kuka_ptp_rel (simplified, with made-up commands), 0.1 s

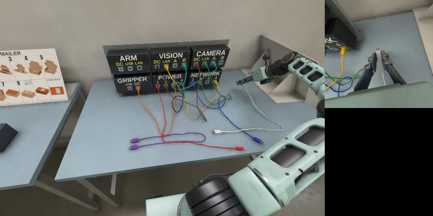R joints -103 -66 -114 60 -30 50 -45, 623 -461 86, 64 10 -76, 16 -99 1, 16. Torso joints 269. Base. Head -8 45. Camera 1 124 557, 70 -10 -71, -14 -99 0

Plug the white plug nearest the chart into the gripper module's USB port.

PTP_REL {A1 2.77, A2 3.59, A3 0.41, A4 3.54, A5 0.43, A6 1.35, A7 2.24}
GRIP(0.2)
